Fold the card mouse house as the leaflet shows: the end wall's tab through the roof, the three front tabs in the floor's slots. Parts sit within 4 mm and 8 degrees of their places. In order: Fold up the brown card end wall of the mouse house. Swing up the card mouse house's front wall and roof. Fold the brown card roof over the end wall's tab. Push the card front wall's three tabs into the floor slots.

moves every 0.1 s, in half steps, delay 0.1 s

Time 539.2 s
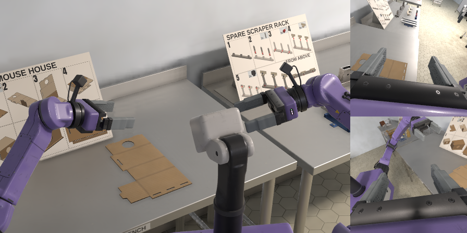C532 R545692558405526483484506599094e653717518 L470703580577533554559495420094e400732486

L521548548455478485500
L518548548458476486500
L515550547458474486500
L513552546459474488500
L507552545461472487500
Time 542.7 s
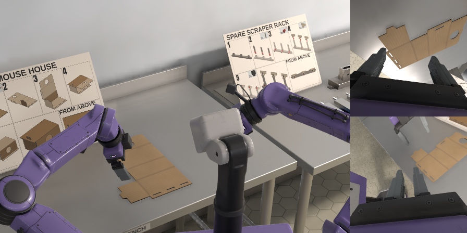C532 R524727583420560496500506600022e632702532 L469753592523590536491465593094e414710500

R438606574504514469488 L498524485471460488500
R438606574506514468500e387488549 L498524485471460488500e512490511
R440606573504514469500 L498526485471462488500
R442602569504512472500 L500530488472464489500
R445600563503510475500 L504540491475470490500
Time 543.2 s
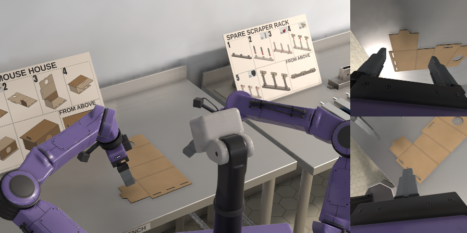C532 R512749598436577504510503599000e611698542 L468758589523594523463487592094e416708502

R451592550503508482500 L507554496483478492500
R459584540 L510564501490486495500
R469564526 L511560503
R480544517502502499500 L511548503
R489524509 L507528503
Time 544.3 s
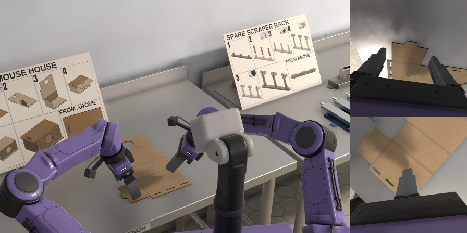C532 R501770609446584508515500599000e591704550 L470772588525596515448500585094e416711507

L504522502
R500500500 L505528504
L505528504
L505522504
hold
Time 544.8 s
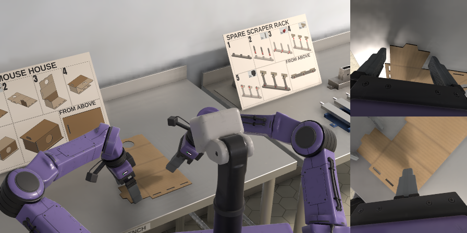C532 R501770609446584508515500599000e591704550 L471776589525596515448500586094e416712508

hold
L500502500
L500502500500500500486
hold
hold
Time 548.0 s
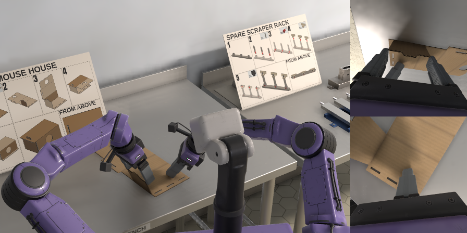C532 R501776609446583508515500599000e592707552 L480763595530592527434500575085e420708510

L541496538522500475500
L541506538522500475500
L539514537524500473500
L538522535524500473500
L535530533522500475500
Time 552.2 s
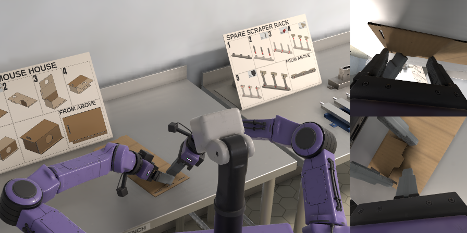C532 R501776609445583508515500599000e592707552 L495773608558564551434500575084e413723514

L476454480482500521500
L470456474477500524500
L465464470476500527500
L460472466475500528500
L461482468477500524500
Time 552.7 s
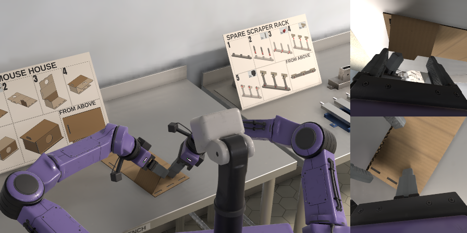C532 R501776609445583508515500599000e592707552 L489764603547578542434500575085e415716512

L466490472481500519500
L476494480485500514500
L483498487490500511500
hold
hold
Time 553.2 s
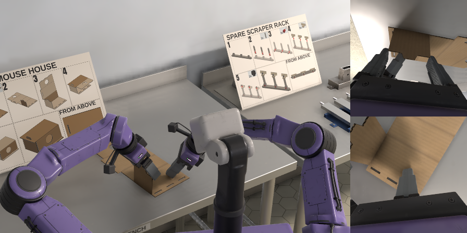C532 R501776609445583508515500599000e592707552 L484762598537587533434500575085e417711510

hold
L498496501
hold
hold
hold
hold
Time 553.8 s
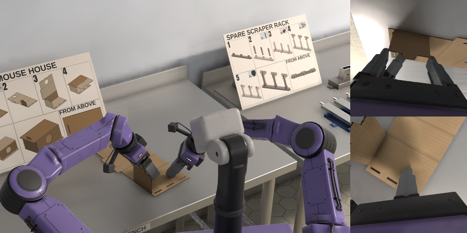C532 R501776609445583508515500599000e592707552 L483762598537587532434500575084e418711510

hold
L498500501
L498502501498500501510
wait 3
L501500502
L498492501
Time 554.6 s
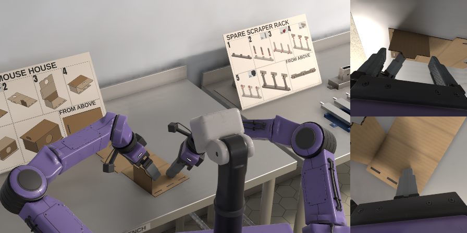C532 R501776609445583508515500599000e592707552 L483762598536588532434500575094e418711510

L496482500
L489468502498500501500
L480458506496500505500
L466460517490500511500
L453472530484500520500
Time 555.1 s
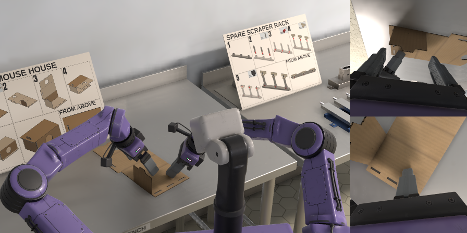C532 R501776609445583508515500599000e592707552 L481757598535588531434500575094e418709509

L439490543476500527500
L431504552471500532500
L427510557468498536500
L424516559467498537500
L425524561470498535500
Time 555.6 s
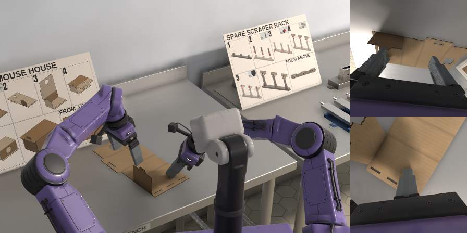C532 R501776609445583508515500599000e592707552 L468755607517598514434500575094e430705518

L428538562476500529500
L435558562484500520500
L443576557491500513500
L456586546
L469584534498500504500
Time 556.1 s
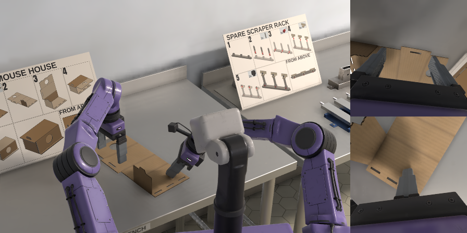C532 R501776609445583508515500599000e592707552 L455764618501600500433501575094e445711534

L484568520
L492550510
L498528504
hold
hold
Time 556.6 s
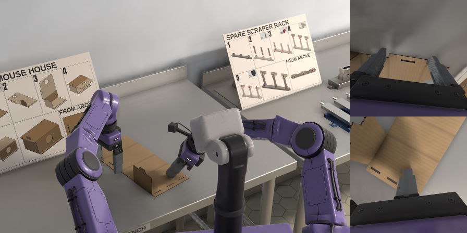C532 R501776609445583508515500599000e592707552 L452775621500600500433500575094e445718538

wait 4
L499502503
L499504503
hold
hold
L499502503
hold
hold
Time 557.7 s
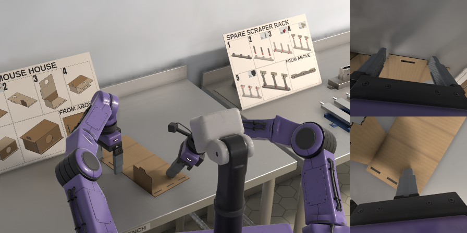C532 R501776609445583508515500599000e592707552 L452776622500600500433500575094e445718538

L498506501
L498510501
L498514501
L499514503
L499512503
L499510503
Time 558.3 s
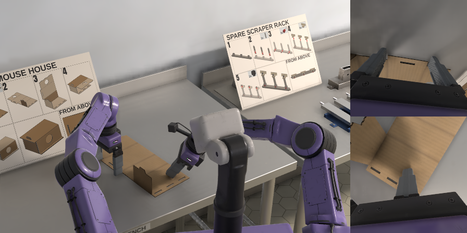C532 R501776609445583508515500599000e592707552 L452777622500600500433500575094e444719538

hold
hold
hold
L499504503500500500490
hold
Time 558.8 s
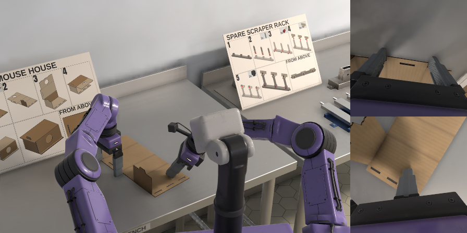C532 R501776609445583508515500599000e592707552 L452778622500600500433500575094e444719539

hold
hold
L500502500500500500492
L498500501504500500500
L498496501512502500500
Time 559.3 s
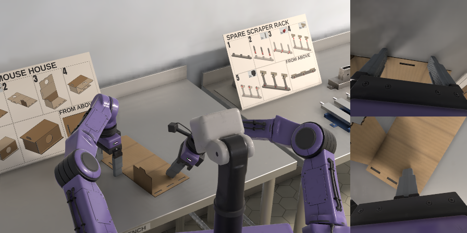C532 R501776609445583508515500599000e592707552 L452778622500600500433500575089e444719539

L498488501522502498500
L500482500534502498500
L501474502543504497500
L502470499547506496500e427466425
L503468498549510495500e431474423
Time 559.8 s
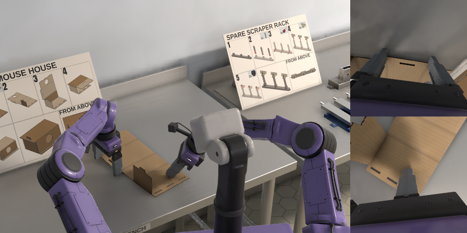C532 R501776609445583508515500599000e592707552 L452776622501598519434486574090e435714531

L505468497549510495500
L505470497549512495500
L507470496549514495500
L508468495547516496500
L510468494547518496500
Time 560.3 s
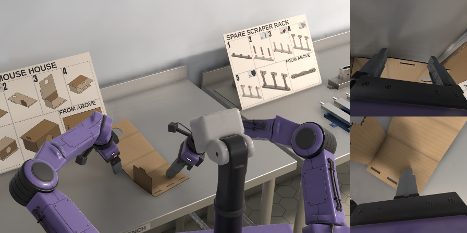C532 R501776609445583508515500599000e592707552 L453770621505586551438463569090e422711516

L512468493548520498500
L512470493547522499500
L513472490547522499500
L514472489545524500500
L516474488545526500500
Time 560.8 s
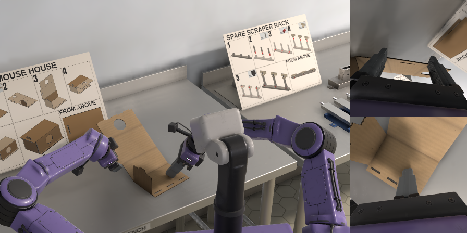C532 R501776609445583508515500599000e592707552 L455764619514565575446441560090e412715505

L518474487543526501500
L519476486542528502500e458566460
L519476486543528504500e461578463
L519478486541530505500e464580466
L518480484539530506500e472576470
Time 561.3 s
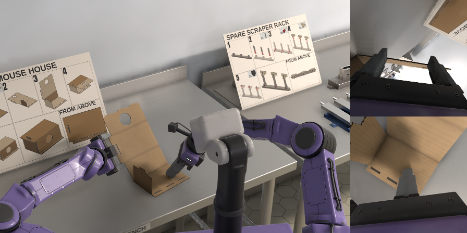C532 R501776609445583508515500599000e592707552 L458759617527540588457423548090e404726496

L520482483539532506500
L519482481539532509500
L522484482537534510500
L523486481535534511500
L522488482535534511500
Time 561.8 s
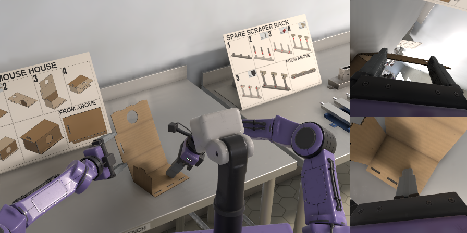C532 R501776609445583508515500599000e592707552 L462755613545518588471410533090e400737491

L523488481535534514500e507466500
L523490481533536515500
L525492480531536516500
L523494481529536517500
R503512501 L524494478528536518500
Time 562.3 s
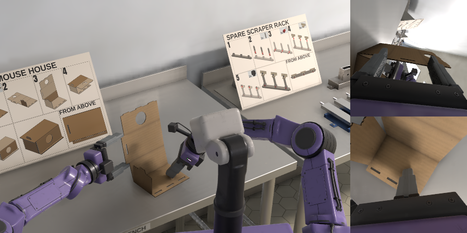C532 R501776609445583508515500599000e592707552 L466752609563503577486402516089e401732490

R508504497 L524496478527536521500
R517494489 L524498478528532522500
R533476474 L521500480530526526500
R550456459 L519500481532518529500
R563440442 L517500482535510533500
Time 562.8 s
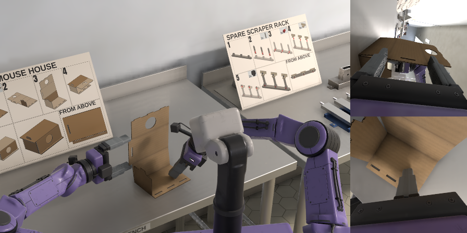C532 R504774607446584508515500599000e594705551 L471751605579500562503400497089e402729493

R571436432 L514502484536504534500
R571430429500502500500e584452431 L513504487536500534500
R567424434499506503500 L513506487536500534500
R555416444500510504500 L513508487537498536500
R543414459500514507500 L513508487535498537500
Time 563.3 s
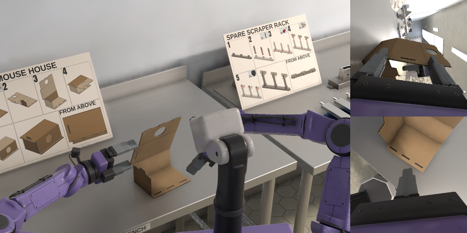C532 R517760594445583510517500599000e609695539 L474751601580502560524407471089e402730492

R528426473500514504500 L511510488535498537500
R518444484500510504500 L510510489535500537500
R509466492499506503500 L511512491536500534500
L511512491536500534500
L513514490537500533500
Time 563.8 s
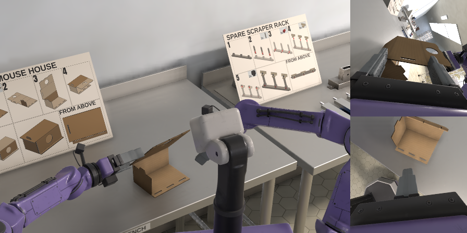C532 R522748589443581515525500597000e616690528 L476752598579506561544426449089e401732489

L510514489536500534500
R500500500 L510514489535500533500
L507514493534500531500
L506512494528500525500
L504510495521500518500
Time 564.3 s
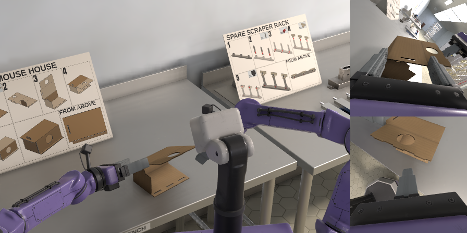C532 R522748589443581514525500597000e617690527 L478755596577507563558453434089e400736488

hold
L502502499506500506500
hold
hold
hold
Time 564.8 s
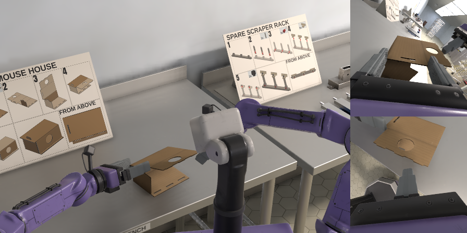C532 R522748589443581514525500597000e617690527 L479756596577508563561461431089e399737487

hold
hold
L502500499
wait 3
R498504504500502500500 L501502497505500504500
R493508507501504502500 L501506497511500510500
R485516514502506503500 L502512496521500518500
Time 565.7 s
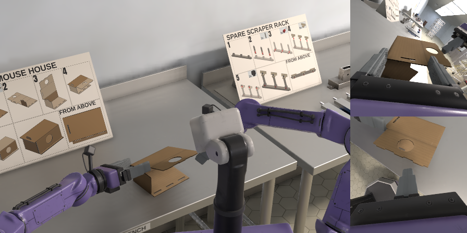C532 R522748589443581515525500597000e617690527 L479756596577508564561463430089e399737487

R481522519501508506500 L502516496527500524500
R477526524503508508500 L503516498528500525500
R478528525503510508500 L503514498524500523500
R481522522503508508500e490508518 L503510498518500517500
R485520517501508506500e493508516 L502508499512500511500
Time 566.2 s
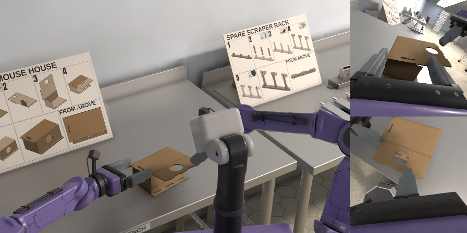C532 R518752593441578519530500595000e613690530 L479758595575508565566485426089e399740486

R489520512
R492524510
R496526505
R498526501
R502528499
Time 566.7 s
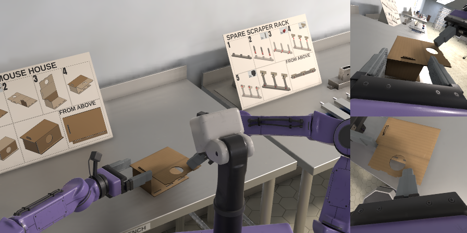C532 R516757596439577521533500594000e612692533 L479759595575508566566490426089e399741486

R502536499
R500542500
R496544505
R494544509
R489542512e477508519
